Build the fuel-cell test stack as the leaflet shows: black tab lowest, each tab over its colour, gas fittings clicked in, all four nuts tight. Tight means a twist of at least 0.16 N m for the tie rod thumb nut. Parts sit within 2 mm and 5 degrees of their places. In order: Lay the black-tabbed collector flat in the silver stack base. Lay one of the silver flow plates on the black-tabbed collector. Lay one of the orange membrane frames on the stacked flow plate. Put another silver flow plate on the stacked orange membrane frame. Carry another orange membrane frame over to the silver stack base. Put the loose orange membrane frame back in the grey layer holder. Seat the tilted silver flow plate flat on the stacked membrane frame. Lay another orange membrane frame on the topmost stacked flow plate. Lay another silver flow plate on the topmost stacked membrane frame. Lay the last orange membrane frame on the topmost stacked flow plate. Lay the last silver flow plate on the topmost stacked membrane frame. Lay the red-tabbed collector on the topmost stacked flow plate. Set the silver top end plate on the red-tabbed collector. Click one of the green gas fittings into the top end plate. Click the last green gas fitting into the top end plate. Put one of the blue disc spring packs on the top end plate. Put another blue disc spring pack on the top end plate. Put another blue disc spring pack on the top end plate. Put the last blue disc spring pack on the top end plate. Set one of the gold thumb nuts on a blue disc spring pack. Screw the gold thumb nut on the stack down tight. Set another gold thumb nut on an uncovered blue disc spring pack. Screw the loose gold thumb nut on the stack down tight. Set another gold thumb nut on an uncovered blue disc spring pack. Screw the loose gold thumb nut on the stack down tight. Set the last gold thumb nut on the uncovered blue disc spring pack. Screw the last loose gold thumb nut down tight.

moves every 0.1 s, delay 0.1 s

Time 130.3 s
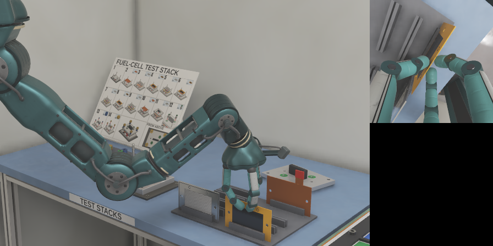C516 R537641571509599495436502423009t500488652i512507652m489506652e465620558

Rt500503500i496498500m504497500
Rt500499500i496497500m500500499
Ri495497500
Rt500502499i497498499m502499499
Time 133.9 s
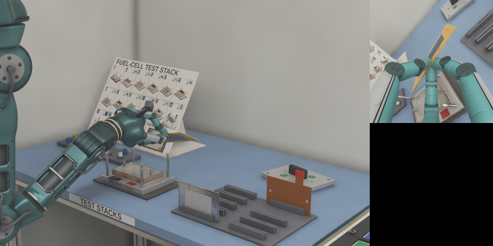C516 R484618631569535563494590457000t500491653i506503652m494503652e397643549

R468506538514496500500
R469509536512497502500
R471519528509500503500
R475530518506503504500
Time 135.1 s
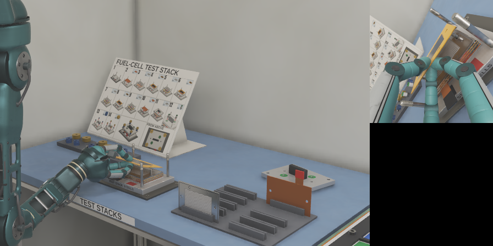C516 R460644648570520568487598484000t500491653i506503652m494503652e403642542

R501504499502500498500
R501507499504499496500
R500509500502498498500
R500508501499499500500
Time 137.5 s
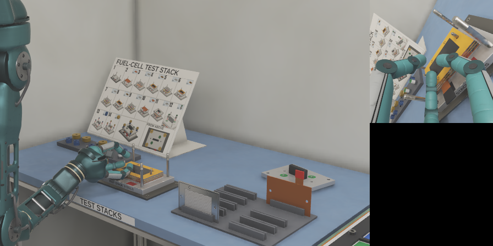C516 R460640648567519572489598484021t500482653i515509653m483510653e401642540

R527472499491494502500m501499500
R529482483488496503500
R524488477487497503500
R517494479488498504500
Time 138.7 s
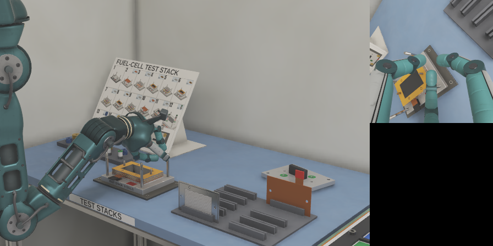C516 R485630626550569552475569432020t500482653i515509653m484509653e406644556

R515498482483500510500
R515498481484501511500
R515499481485502512500
R516499481486503513500
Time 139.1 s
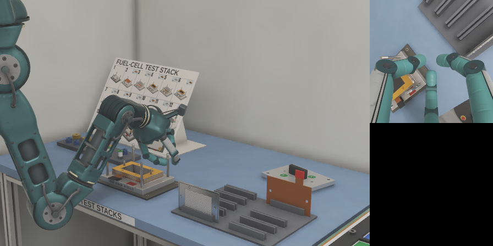C516 R492630618539586533466546418020t500482653i515509653m484509653e424641565

R517498480487505513500
R517498479488507513500
R517498479490508514500
R518499478491509514500
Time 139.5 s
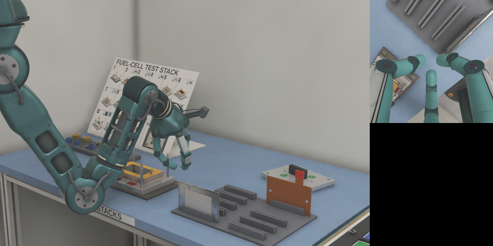C516 R499630608523597513452522415020t500482653i515509653m484509653e442634571

R519501477493509514500
R519504476494510513500
R516510480496508509500
R510513487499505505500
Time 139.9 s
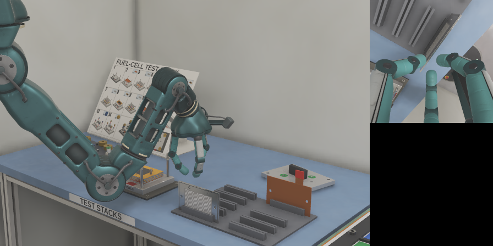C516 R507631598503600501438502421020t500482653i515509653m484509653e455626572

R505509494500503502500
R501503498
hold
hold
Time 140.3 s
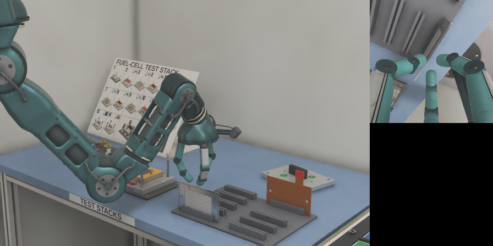C516 R509634595500600500435500424020t500482653i515509653m484509653e456626570

R500507500t500501499i499499499m501499499
R500513500t500504498i494497497m506497497
R500515500t500502500i499499500m502499500
R500514501t500504499i495497498m505497498
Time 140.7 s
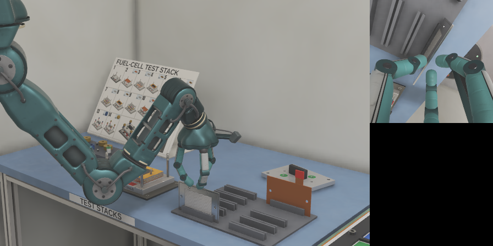C516 R509638595500600500435500424015t500484651i513507651m487508651e454628570

R500509500t500508497i490494495m510494495
R500503500t500499501i502501501m499501501
hold
Ri506503503m496502503
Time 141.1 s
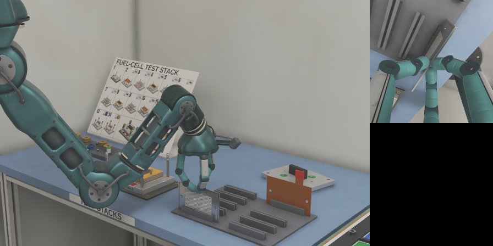C516 R509641595500600500435500424010t500485652i511506651m489506651e452629569

Rm502499501
hold
Rm504498500
Rm504498500
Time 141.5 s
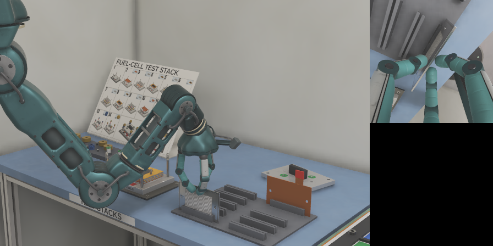C516 R509641595500600500435500424012t500484653i513508652m490506652e452629569

Rm504498500
Rm504498500
Rt500502499i499500499m501499499
Rt500513494i486492492m513492491
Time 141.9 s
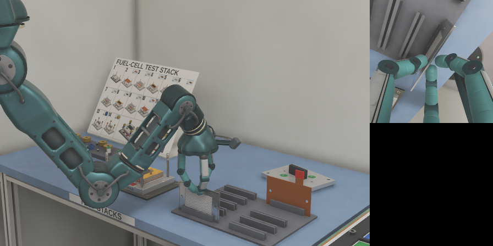C516 R509641595500600500435500424009t500484653i513508652m494503652e452629569

Rt500503500i499499500m502499500
Rt500498501i499499502m498501502
Ri501500503
Rt500499500i498499501m498501500
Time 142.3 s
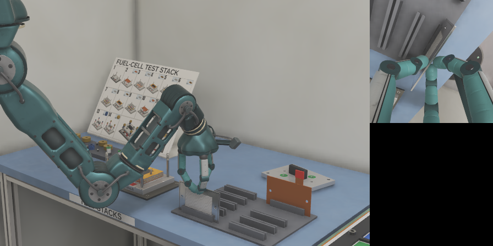C516 R509641595500600500435500424006t500485653i511506652m495503653e452629569

Ri496498500
Ri495497500
hold
Rt500505498i494496497m506496497
Rt500517491i481489485m520488486
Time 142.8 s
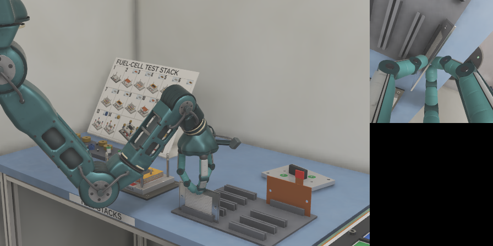C516 R509641595500600500435500424005t500485653i507504653m492504653e452629569

Rt500505500i497498499m504498500
Rt500508497i487492492m512493493
Rt500517490i474485480m524486481
Rt500527481i465480466m533481467
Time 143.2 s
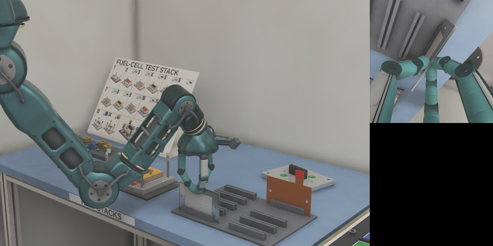C516 R509641595500600500435500424001t500488653i506504653m494504653e452629569

R500498500t500526482
R500486500i465480467m533481469
R499474502500498498500m533481469
R494469507500494493500
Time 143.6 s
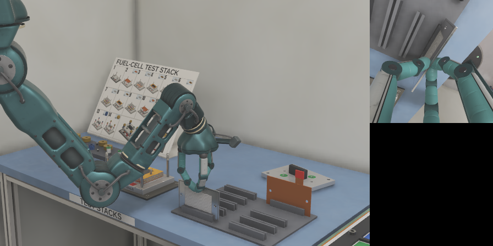C516 R509639595500600500435500424000t500490651i505503652m495503652e453628569

R488470514501491488500
R483478520503490486500
R480488523505489486500
R480495524507490486500
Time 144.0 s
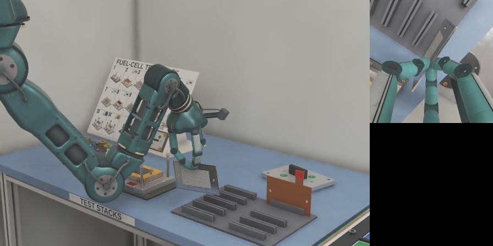C516 R505627601516599504446512417000t500490651i505503652m495503652e453628573

R481498524509491486500
R481499523511492487500t500525483
R481499523512493487500
R482499522514495488500
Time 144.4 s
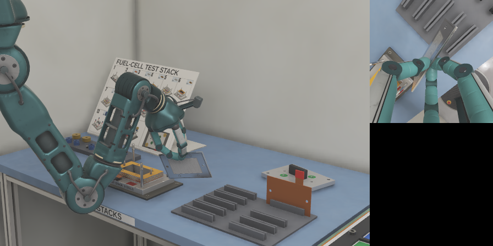C516 R495625613537590523465536414000t500490651i505503652m495503652e436637570

R482499522515496489500
R483499521516497490500
R483499521517498491500
R483500521517498492500
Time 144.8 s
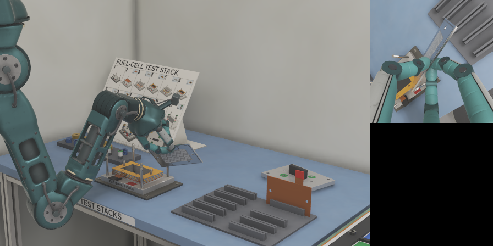C516 R488624623548576544477560423000t500490651i505503652m495503652e417642563

R483499521518499493500
R482499522519500494500
R481499524519500494500
R481499525518499494500
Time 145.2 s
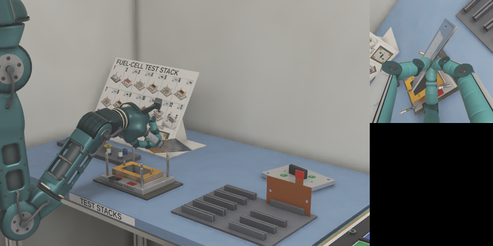C516 R481623632553559561483578439000t500490651i505503652m495503652e405644556

R479499527519499495500
R476502531519499496500
R473505532519499496500
R476516524516502498500
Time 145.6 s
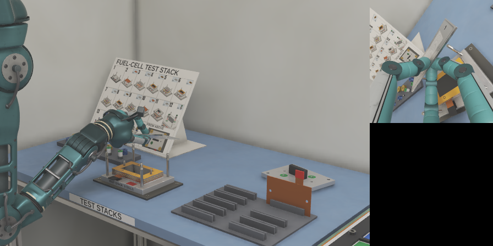C516 R471623645556537575489592463000t500490651i505503652m495503652e399643547

R481529512512505501500
R486537501508507502500
R490537495505506501500
R494530494503504500500
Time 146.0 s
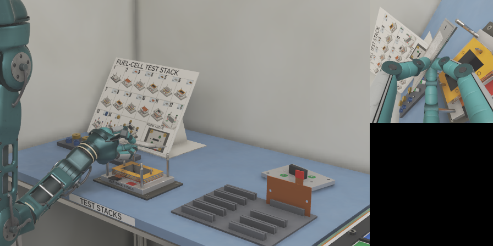C516 R462634651561522576488597481000t500490651i505503652m495503652e400642542

R497521495
R498511497
R500503499
hold
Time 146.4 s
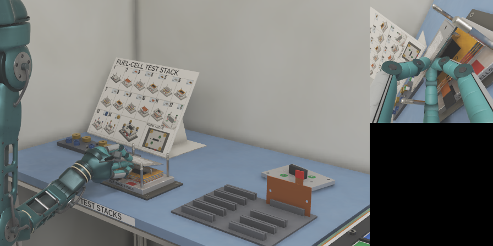C516 R460644648563520575487598484000t500490651i505503652m495503652e400642540

hold
R499504500
R499508500
R499508500499500500500
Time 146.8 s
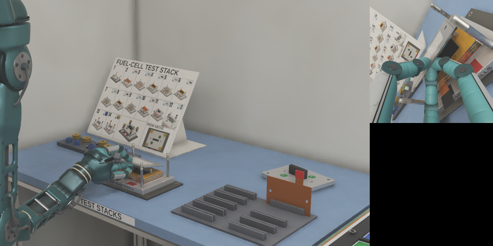C516 R460646648563521575487598484000t500490651i505503652m495503652e400642540

R500505500499500501500
R500503500499500501500
hold
hold
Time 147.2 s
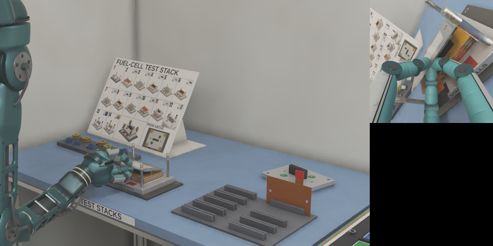C516 R460648648563522574486598483000t500490651i505503652m495503652e401642540

Rt500520488i472484477m526485478
Rt500507497i490494494m510494494
Rt500499500i501500500m499500500
Rt500499500
Rt500499499i501501499m499501499
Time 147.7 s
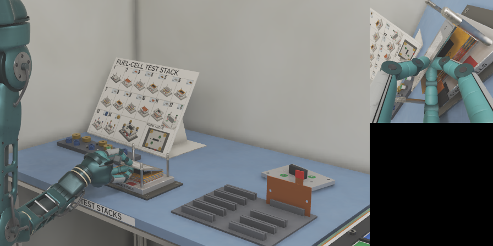C516 R460648648563522574486598483003t500487652i507504653m493504653e401642540

Rt500499499i501501499m499501499
Rt500498499i502501499
Rm499501500
R499500499
R496500495t500501500
R494499492t500499500i504502500m496503500
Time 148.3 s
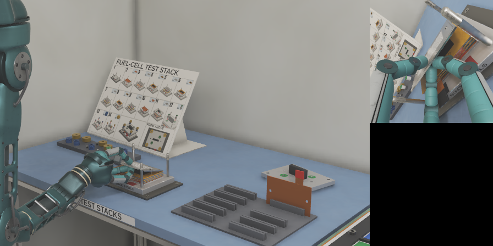C516 R460648648563522574486598483007t500485651i509505652m491505652e400642539

R493497491t500498501i507504501m493504501
R494493494
R501482502500499500500t500498501
R509472509499498499500m498501500
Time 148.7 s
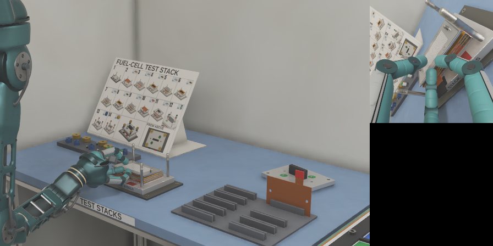C516 R457646645563522574486598483016t500483652i514508653m486508652e400641536

R517465513497497498500
R523463513494496498500
R532470504491498498500
R539478494489501497500
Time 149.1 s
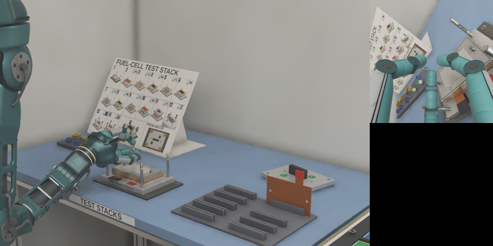C516 R464632650560525576489597477019t500482652i516509653m484509653e400642543

R543487485486503498500
R546493480484504500500
R545496479482503502500
R542497480481502503500
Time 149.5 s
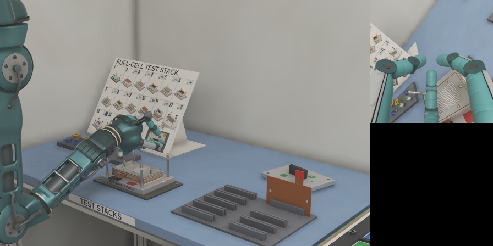C516 R483626645563537568491591459020t500482652i516509653m484509652e403643553

R539497481481502504500
R538496483482502505500
R536496484482501506500
R536497484482501507500
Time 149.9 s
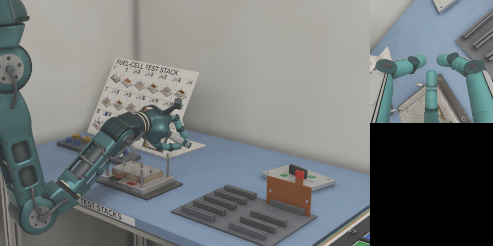C516 R501625637562558553485575436020t500482652i516509653m484509652e418642564

R536496484483502508500
R535496484484503510500
R536496484485503511500
R537496484486504512500
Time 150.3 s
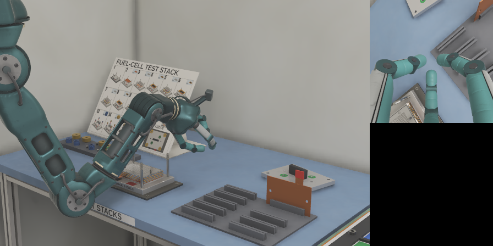C516 R517624629556576534476554419020t500482652i516509653m484509652e439635573

R538496483487505513500
R539495483489506514500
R540495482490507514500
R541496482492508514500
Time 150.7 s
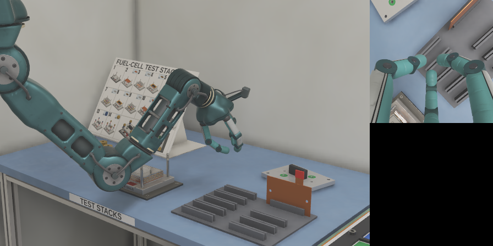C516 R534622621541590514461530413020t500482652i516509653m484509652e459621579

R542496482494509514500
R542496482495509513500
R538500483496509511500
R532506486498510509500
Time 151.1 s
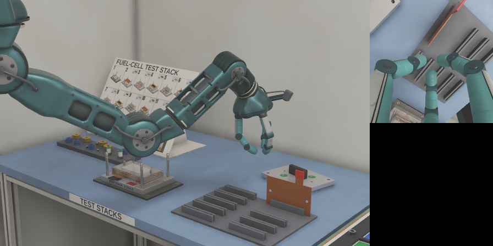C516 R554621612518598498444508417020t500482652i516509653m484509652e480594580

R525512489500508506500
R516519493500504502500
R508519497500502500500
R503511500
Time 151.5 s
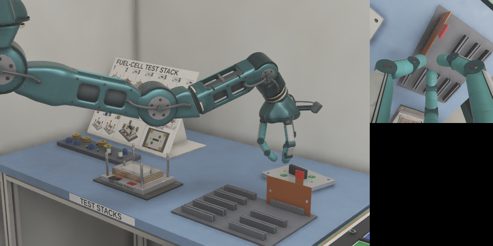C516 R562626608509599495436502423020t500482652i516509653m484509652e484583579

hold
hold
hold
hold
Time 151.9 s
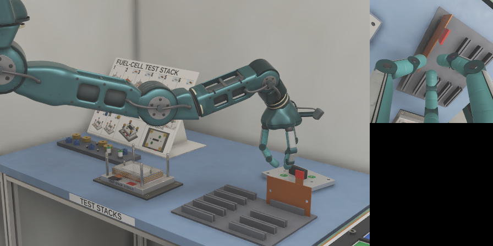C516 R563628608509599495436502424020t500482652i516509653m484509652e484584579

hold
R501500501
hold
hold
hold
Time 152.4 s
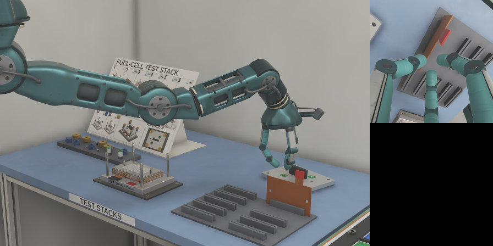C516 R563629608509599495436502423020t500482652i516509653m484509652e484583579

R500508500t500501500i497498499m502499499
R500517500t500505498i492495496m507496497
R499521499t500501500i497498499m502499499
R500521499t500505498i493496497m507496497
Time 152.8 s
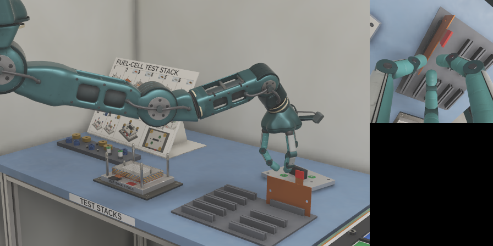C516 R563633608509599495436502423012t500485651i512507651m487507651e484585579

R500520500t500498502i503502502m498501502
R500517500t500499501
R499510500m496502502
Rt500499500
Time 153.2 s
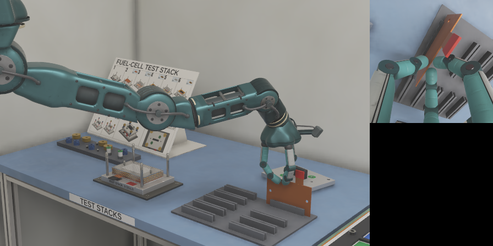C516 R563641608509599495436502423012t500485652i512507652m488507652e483586579

R500500500
Rt500503500i498499500m502499500
Rt500505500i496497500m504498500
hold
